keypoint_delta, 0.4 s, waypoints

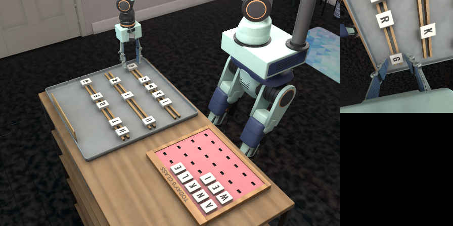R -182 904 1385, 0 100 0, -86 0 -52, 58. Base. Camera 957, -1 66 75, 100 1 0

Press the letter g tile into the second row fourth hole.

R500510500500499500500499500 B500500500
